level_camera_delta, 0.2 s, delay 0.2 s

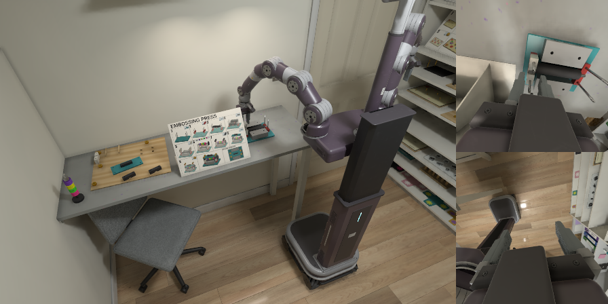R 942 764 1477, 0 100 0, 94 0 34, 94. L 54 982 1440, 0 100 0, 95 0 33, 30. Base. Camera 1094, -3 65 76, 100 5 0

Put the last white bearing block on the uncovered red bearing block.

R500500500 L499455500500500500500 B500500500
